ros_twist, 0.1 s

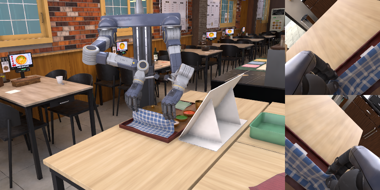R 474 14 97, -1 0 -100, 91 -42 -1, 0, tips 16 43 122, 23 54 125, 4 51 124, -13 47 122, -27 49 109. L 587 189 97, 0 1 -100, -76 66 1, 0, tips 15 -46 122, 22 -56 127, 3 -52 125, -13 -47 122, -28 -49 109. Base. Camera 1720 194 547, -95 -11 -28, -10 99 -4

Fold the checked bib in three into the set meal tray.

right_twist: {linear: {x: -0.040, y: 0.034, z: 0.032}, angular: {x: -0.05, y: -0.11, z: 0.01}}
right_gripper: {position: 0.000}
right_thumb: {thumb_x: 0.000, thumb_y: 0.000, thumb_z: 0.000}
right_index: {index_x: 0.000, index_y: 0.000, index_z: 0.000}
right_middle: {middle_x: 0.000, middle_y: 0.000, middle_z: 0.000}
right_ring: {ring_x: 0.000, ring_y: 0.000, ring_z: 0.000}
right_little: {little_x: 0.000, little_y: 0.000, little_z: 0.000}
left_twist: {linear: {x: -0.045, y: 0.032, z: 0.031}, angular: {x: -0.07, y: -0.12, z: 0.00}}
left_gripper: {position: 0.000}
left_thumb: {thumb_x: 0.000, thumb_y: 0.000, thumb_z: 0.000}
left_index: {index_x: 0.000, index_y: 0.000, index_z: 0.000}
left_middle: {middle_x: 0.000, middle_y: 0.000, middle_z: 0.000}
left_ring: {ring_x: 0.000, ring_y: 0.000, ring_z: 0.000}
left_little: {little_x: 0.000, little_y: 0.000, little_z: 0.000}
cmd_vel: {linear: {x: 0.000, y: 0.000}, angular: {z: 0.00}}
